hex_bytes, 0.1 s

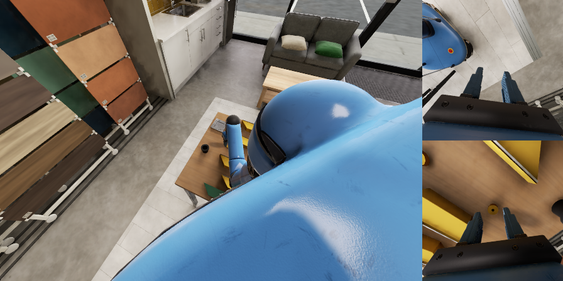R 120 805 499, 1 100 0, -94 0 -34, 44. L -440 824 -375, 0 100 0, -95 0 -33, 40. Base. Camera 854, 0 84 54, 100 0 0

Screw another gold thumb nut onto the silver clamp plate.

8038098757F97F07FA89180080080080080080092B800800800
